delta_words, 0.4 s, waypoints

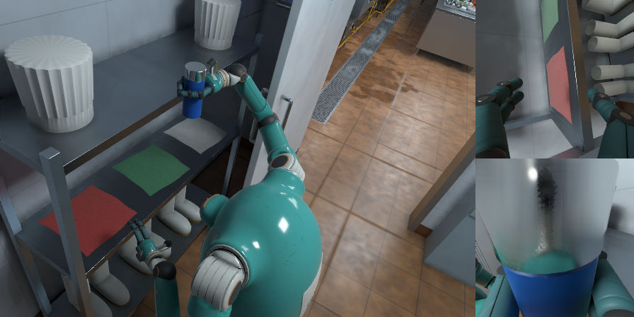R -78 565 950, -74 5 -67, -67 0 74, 0, tips 0 -11 142, 12 5 142, -12 4 143. L -183 1080 760, -55 34 76, 19 94 -28, 100, tips 0 59 145, 12 -57 147, -12 -57 147. Camera 1950, 11 64 76, 98 -18 0

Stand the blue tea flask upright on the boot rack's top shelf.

R left 11 up 47 away 159 cw 8t500516493i500496499m500492497 L right 0 open 1t500500501i500500500m500500500
